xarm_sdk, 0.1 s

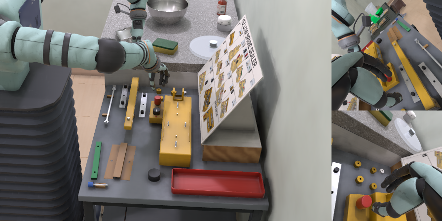R 471 107 917, 0 0 -100, 61 79 0, 30, tips 12 18 104, 18 60 106, 3 61 105. L 381 228 986, 0 0 -100, -17 99 0, 33, tips 13 -16 104, 18 -62 105, 3 -62 105. Base. Camera 515 -1179 1769, -1 80 -60, 100 4 4
right.set_servo_cartesian([470.8, 106.9, 917.4, 180.0, 0.1, 142.4])
right.set_gripper_position(315)
right.move_thumb(12.2, 18.0, 104.5)
right.move_index(17.9, 60.1, 105.6)
right.move_middle(3.3, 60.8, 105.1)
left.set_servo_cartesian([380.9, 228.4, 986.0, -179.8, -0.3, -170.1])
left.set_gripper_position(343)
left.move_thumb(12.6, -16.5, 104.2)
left.move_index(18.1, -61.6, 104.8)
left.move_middle(3.3, -61.7, 105.2)
base.move(0.0, 0.0, 0.0)

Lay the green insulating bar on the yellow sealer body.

right.set_servo_cartesian([470.0, 107.3, 941.4, 180.0, 0.0, 136.4])
right.move_thumb(11.7, 17.8, 104.5)
right.move_index(17.8, 60.4, 105.6)
right.move_middle(3.3, 60.9, 104.9)
left.set_servo_cartesian([380.8, 228.5, 986.0, -179.9, -0.3, -170.1])
left.move_thumb(12.7, -16.3, 104.2)
left.move_index(18.1, -61.7, 104.8)
left.move_middle(3.4, -61.3, 104.8)
base.move(-0.1, -0.1, 0.0)
